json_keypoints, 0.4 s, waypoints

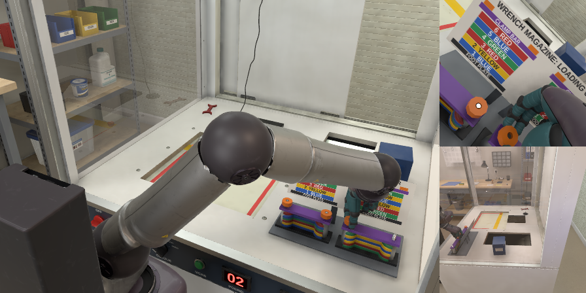R 456 -371 88, -1 0 -100, 98 18 -1, 17, tips 12 30 123, 24 63 124, 6 61 123, -10 40 62, -21 39 56. Base. Camera -337 -417 693, 78 40 -49, 46 -89 1
{"arm": {"points": [456.8, -371.4, 207.9, 437.3, -374.2, 88.1, 473.7, -367.4, 87.7], "thumb": [12.1, 30.1, 123.3], "index": [24.0, 63.0, 124.3], "middle": [5.6, 61.2, 123.3], "ring": [-9.7, 40.1, 62.3], "little": [-20.7, 39.2, 56.2]}, "base": [0.0, 0.0, 0.000]}

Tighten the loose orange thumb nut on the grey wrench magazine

{"arm": {"points": [457.2, -369.2, 208.3, 447.3, -362.6, 88.4, 465.2, -375.0, 88.2], "thumb": [19.7, 55.3, 113.4], "index": [22.1, 52.1, 120.3], "middle": [5.2, 52.5, 119.4], "ring": [-9.7, 40.2, 58.4], "little": [-20.6, 39.4, 53.4]}, "base": [0.0, 0.1, 0.000]}
